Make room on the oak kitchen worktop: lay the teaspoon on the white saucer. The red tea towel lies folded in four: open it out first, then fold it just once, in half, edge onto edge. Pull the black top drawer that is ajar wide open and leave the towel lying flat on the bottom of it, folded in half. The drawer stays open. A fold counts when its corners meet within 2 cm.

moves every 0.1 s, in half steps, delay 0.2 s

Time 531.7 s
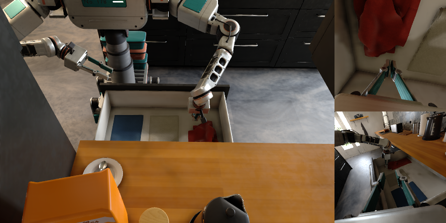C551 R428688461590536475473502404036e288679497 L534758450500597525400500502004e568663505

L497532486
L498530490
L501528494
L499520496
hold
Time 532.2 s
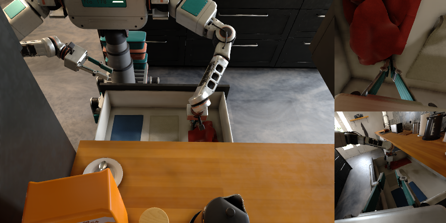C551 R428688461590536476473502404036e288679497 L533765446500597526400500502004e563668500

hold
hold
hold
L497508513
L492508525
L488508536
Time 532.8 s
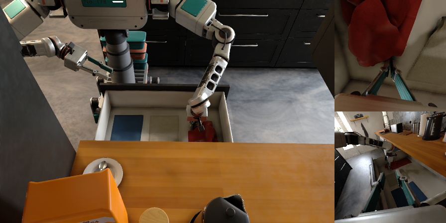C551 R428688461590536476473502404036e288679497 L533766446501597525400500502004e563668500

L484508545
L485508547
L487508548
L487508548
L489508550
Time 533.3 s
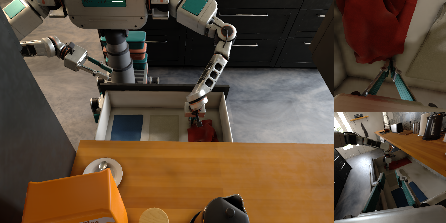C551 R428688461590536476473502404036e288679497 L530766452501597524400500502004e566668504

L491506549
L493506549
L493506549
L493506549
L493506549
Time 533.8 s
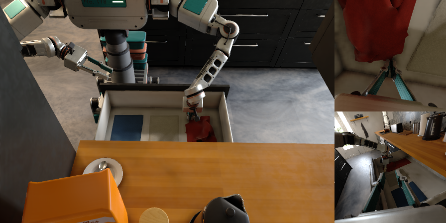C551 R428688461590536476473502404036e288679497 L529766460501597524400500502004e569667508

L495506548
L495506548
L495506547
L496506536
hold
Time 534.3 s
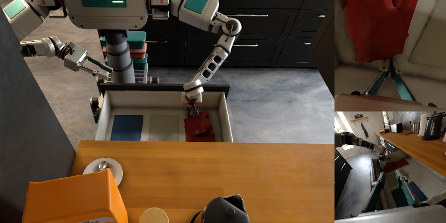C551 R428688461590536476473502404036e288679497 L527766468501597524400500502004e572666513

hold
hold
hold
L500484502
L500464498502498500504
L498450490500488498500
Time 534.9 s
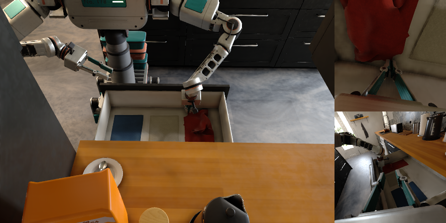C551 R428688461590536476473502404036e288679497 L527766471500597524400500502004e573665515

L495446481497474497507e506470499
L493456473497452495500
L491464463494430491505
L490470457493416489500
L487472456491408488506
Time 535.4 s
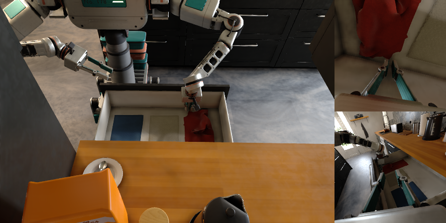C551 R428688461590536476473502404036e288679497 L527758469499597524400501491011e574662516

L488478460491406488500
L492484465489406488509
L494492477489406488500
L499498488491406488509
L501502496491406488500
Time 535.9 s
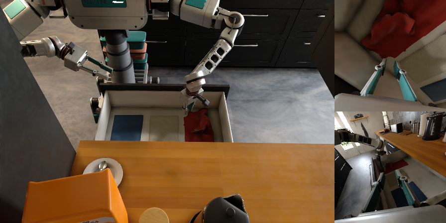C551 R428688461590536476473502404036e288679497 L524753462495599516423506437032e575659515

L502506500491406488509
L503508503489406488500
L503508503489406488505
L503508505491416490500
L503506503494430491500
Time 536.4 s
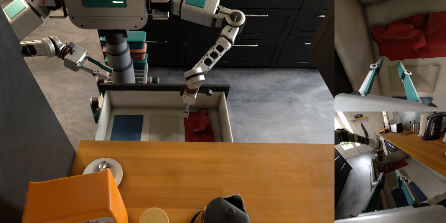C551 R428688461590536476473502404036e288679497 L524753460496600506475505403050e576658518

L503504503497454495500
Le500494498
hold
hold
hold
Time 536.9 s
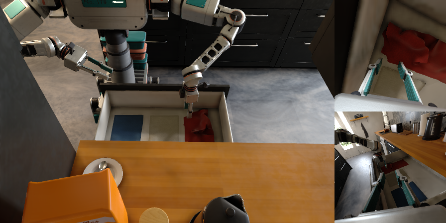C551 R428688461590536476473502404036e288679497 L525754461500600501518501402055e577658520

hold
L514508507503486487496
L530516515506470474491
L545526524511454460500
L552530529514446455491
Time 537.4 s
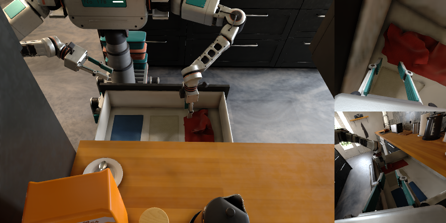C551 R428688461590536476473502404036e288679497 L527755462504600502524501403053e576658518

L545530526511454460500
L533526519507466469500
L519526510504480483500
L510528506
L504530501
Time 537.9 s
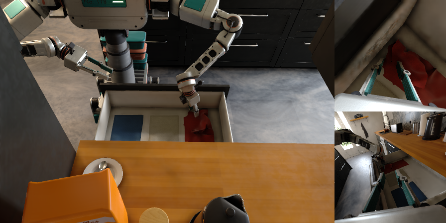C551 R428688461590536476473502404036e288679497 L534760466525596512549498413044e573660512

L500530500
L500522500
hold
hold
hold
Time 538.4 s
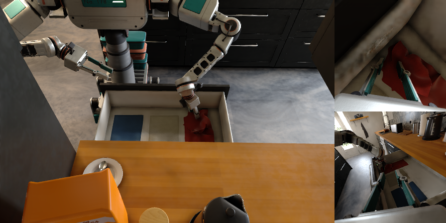C551 R428688461590536476473502404036e288679497 L535765466526596514552498415044e571663509

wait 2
L500506500502500501500
L500508500505500503500
hold
L500508500504502501508
L501510498
L503510495502502501515
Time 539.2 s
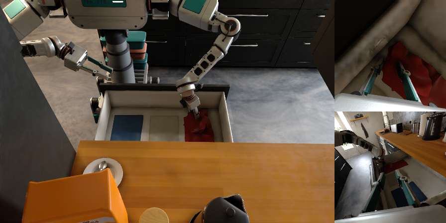C551 R428688461590536476473502404036e288679497 L535765466525596515552500415044e570663509

L506510492
L508508492500500502506
L508508492
L508508492500500500507
L508508490
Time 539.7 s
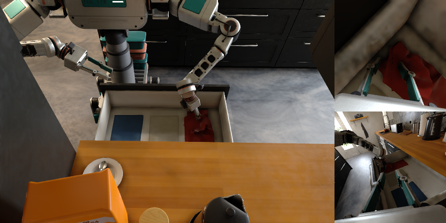C551 R428688461590536476473502404036e288679497 L535766465525596516551501414065e570663508

L508506490500500500506
L510508489
L508506490500500500506
L508508490
L508506490500500498506
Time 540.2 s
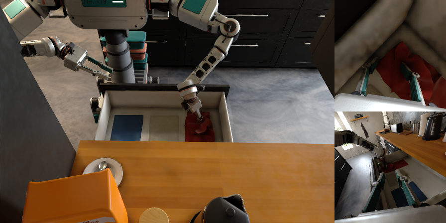C551 R428688461590536476473502404036e288679497 L537766463525596516551501414079e570663508

L508508490
L508506492498500499507
L510508489
L508508492
L507508494500500500497
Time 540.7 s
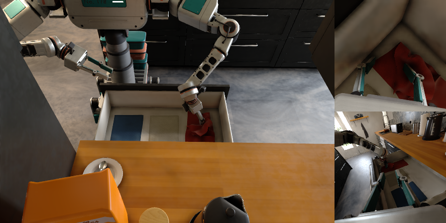C551 R428688461590536476473502404036e288679497 L538767461525595516551501414101e569664507

hold
L503506497500500500508
hold
hold
hold
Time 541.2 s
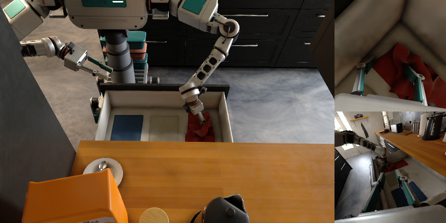C551 R428688461590536476473502404036e288679497 L539767460525595516551501414099e569664507

hold
hold
hold
L500484502
L500462500498500499490
L499442494497506503500
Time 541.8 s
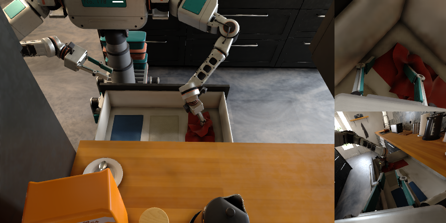C551 R428688461590536476473502404036e288679497 L539767460525596516551501414100e569664507

L492434485496514507490
L486444475496534517478
L478454462494550526460
L472464453492564533469
L469466450490568535482e517486529
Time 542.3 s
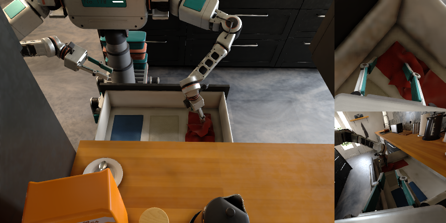C551 R428688461590536476473502404036e288679497 L538757458522597512543502410066e572659511

L472472453490562533500e514488523
L478476460491552529500
L487484472494534518500
L492492485
hold
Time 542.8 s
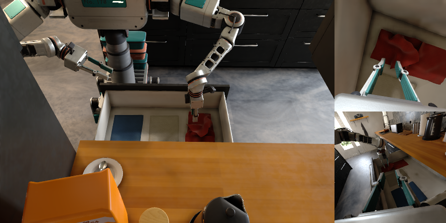C551 R428688461590536476473502404036e288679497 L533752450504600502506502400035e574658514

L498500499499502502500
hold
hold
hold
L499518494500514500500
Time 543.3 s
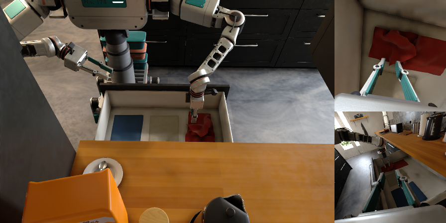C551 R428688461590536476473502404036e288679496 L532751448500600500498500400035e575658515

L499536488500530500497
L498552482500544500500
L497558478500548500500
L498550482500538500500
L497542488500526500500
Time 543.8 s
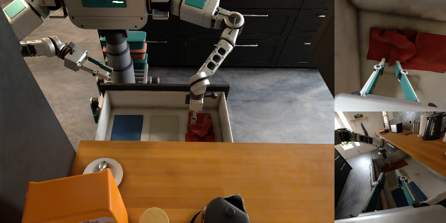C551 R428688461590536476473502404036e288679496 L531755447500600500487500401032e574659513

L501532496
L500528498
L500526500
L500526500
hold
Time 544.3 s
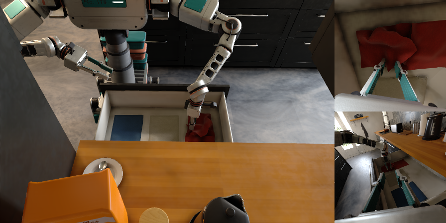C551 R428688461590536476473502404036e288679496 L531763444500600501469501405032e571664510

L500512500
hold
L500504500500500500490
L500506500500500500490
L500506500500500500490
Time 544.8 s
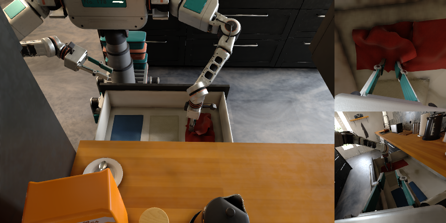C551 R428688461590536476473502404036e288679497 L531766444500600500469500405032e571665510

hold
L500504502500500500493
hold
L500504502
hold
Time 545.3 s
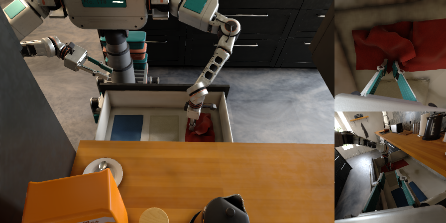C551 R428688461590536476473502404036e288679497 L531766444500600500469500405015e571665510

L500504502502500500492
L500506502
hold
L500504500500500500500
hold
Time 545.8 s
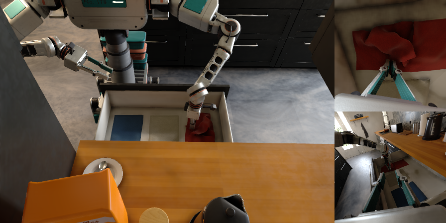C551 R428688461590536476473502404036e288679497 L531766444500600501469501405005e571665510

L500504500500500500495
hold
L500504500
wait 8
L501488506
L500472510
L501458514
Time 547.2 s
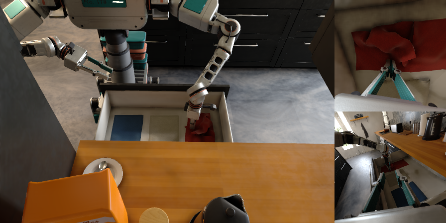C551 R428688461590536476473502404036e288679497 L531766444500600501469500405001e570665509

L502448516
L502448516
L502454516
L502466510
hold
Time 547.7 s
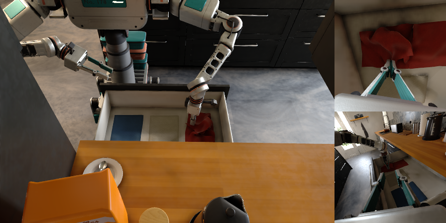C551 R428688461590536476473502404036e288679497 L532758447500600500469500405001e574661514

hold
hold
hold
hold
hold
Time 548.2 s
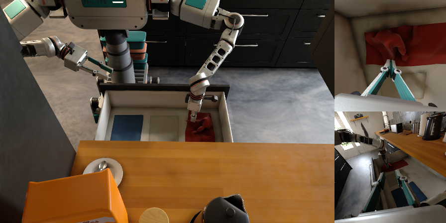C551 R428688461590536476473502404036e288679497 L532755448500600501469501405001e574660514

hold
L499486515503508503500
L499470529504516509500
L498456542507524513500
L497450548508528515500
L500452551508532515500
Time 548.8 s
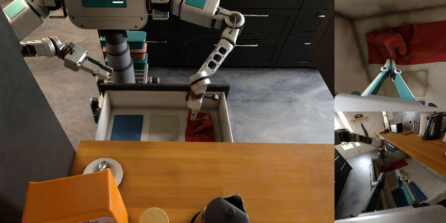C551 R428688461590536476473502404036e288679497 L532752451497600502463501407001e576659517

L503454555510532514500
L504460559510532514500
L507464562510530514500
L510470566510530514500
L510472568510528514500
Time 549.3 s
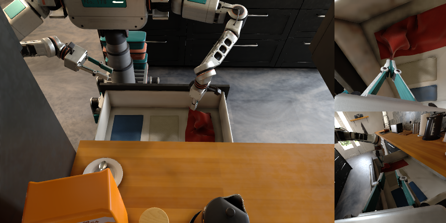C551 R428688461590536476473502404036e288679497 L532743462489599509444502417001e580655526

L512476565510528514500
L510480559509526512500
L508486541506518509500
hold
hold
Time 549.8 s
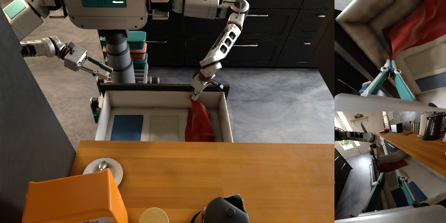C551 R428688461590536476473502404036e288679497 L534738474483597517431500428001e582652535

hold
L500500502
hold
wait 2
L497516495
L494532491
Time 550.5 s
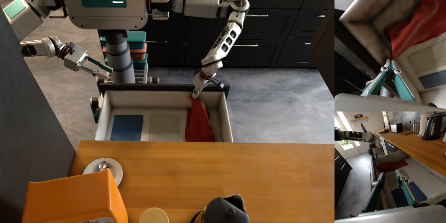C551 R428688461590536476473502404036e288679497 L535738475482597518430500429001e582652536

L488548486
L488552484
L486552485e490514465
L488552484
L488552484
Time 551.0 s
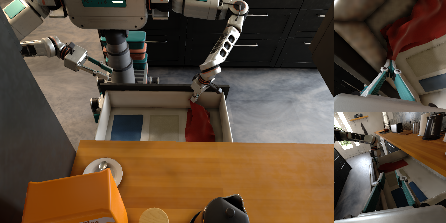C551 R428688461590536476473502404036e288679496 L533745473482597518430501429001e582654532

L488550486
L492536492
L494520493
hold
hold
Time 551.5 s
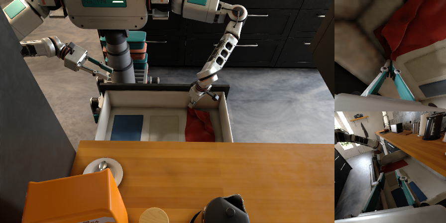C551 R428688461590536476473502404036e288679497 L531754470482597518429501429001e580657527

hold
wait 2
L502512501503500503500
L503522505505500505500
L505534505506500509500
L504536507508502508500
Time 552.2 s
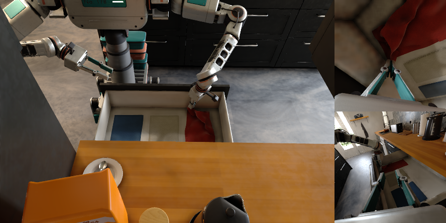C551 R428688461590536476473502404036e288679497 L531755470482597518430500429001e579657526

L505538505508502508500
L504536507508500508513
hold
L502512501503500503525
hold
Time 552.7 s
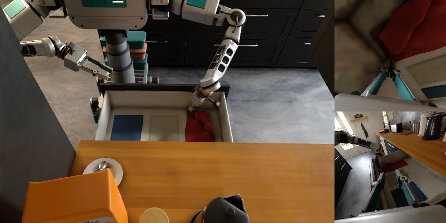C551 R428688461590536476473502404036e288679497 L532762471476594524429500429003e578661523

L502498500
hold
L502494500
L503476495
L504454491
L508436482500496498500
